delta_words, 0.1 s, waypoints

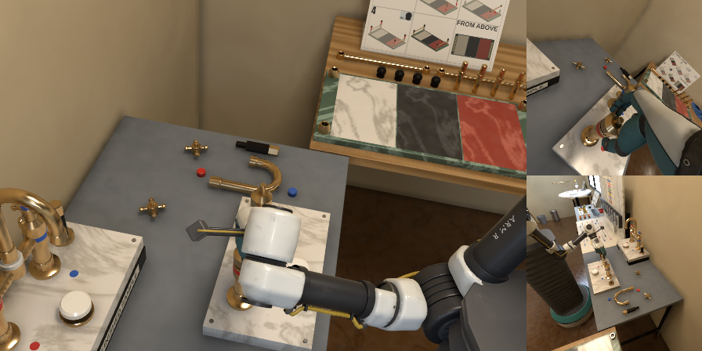R 33 776 620, -4 100 4, -4 -4 100, 51, tips 15 14 124, 24 79 125, 6 80 125, -10 41 60, -22 40 55. Base. Camera 938, 6 69 73, 100 -8 0

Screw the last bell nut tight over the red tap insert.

R away 1 tipnear 1 ccw 2 tipright 1 close 1t500499500i500500500m500501500r500500504l501499503 B500499500
